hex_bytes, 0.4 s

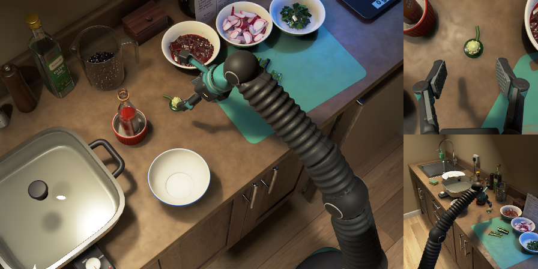R -25 1177 727, -50 83 24, 44 1 90, 66. Camera 2181, 0 89 46, 100 0 0

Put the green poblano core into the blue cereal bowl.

7E782C8777D978582E484
